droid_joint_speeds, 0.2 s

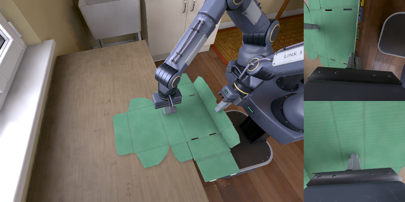R joints -23 58 -6 74 -17 56 -60, 551 -25 15, 0 0 -100, 100 1 0, 0. L joints -21 32 22 134 -79 41 19, 340 46 50, 38 0 -93, -93 0 -38, 2. Torso joints 477. Base. Camera 673 332 612, -10 -58 -81, -97 24 -5

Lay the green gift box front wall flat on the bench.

[0.00, -0.13, 0.01, 0.02, 0.00, 0.11, -0.03, 1.00, 0.01, -0.04, 0.03, -0.01, 0.11, 0.01, -0.10, 1.00, 0.001, 0.000, 0.000, 0.00]
